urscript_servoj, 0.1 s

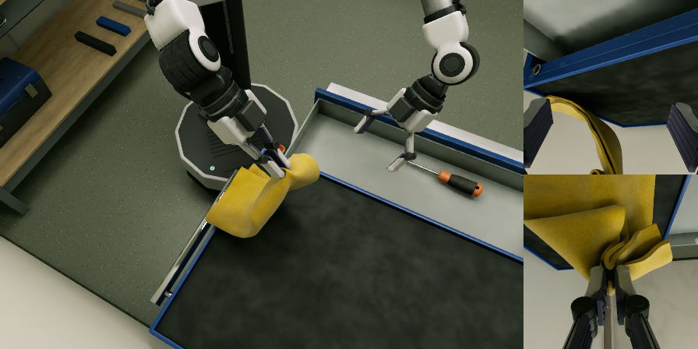R joints 135 -14 68 50 -36 -59, 763 -25 1181, 51 42 -75, -63 77 1, 7. L joints 121 8 63 41 -59 -106, 720 191 1054, 14 -60 -78, 97 23 0, 96. Torso joints 700. Camera 1087 -117 1766, -47 9 -88, 28 96 -5
servoj([2.3512, -0.2514, 1.1847, 0.8683, -0.6300, -1.0309]) # right
rq_move(237) # right
servoj([2.1032, 0.1349, 1.1074, 0.7125, -1.0306, -1.8458]) # left
rq_move(1) # left
set_torso([0.700])

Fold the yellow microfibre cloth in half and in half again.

servoj([2.2735, -0.2607, 1.0834, 0.9053, -0.6255, -1.0688]) # right
servoj([2.1136, 0.1431, 1.1264, 0.7035, -1.0421, -1.8715]) # left
